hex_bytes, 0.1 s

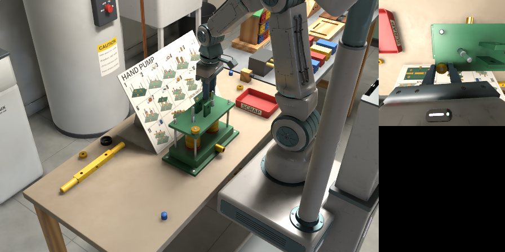R 69 807 1225, 0 100 0, -52 0 -85, 32. Base. Camera 965, 0 61 79, 100 0 0

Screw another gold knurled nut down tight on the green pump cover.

800800800803802582B51800800800
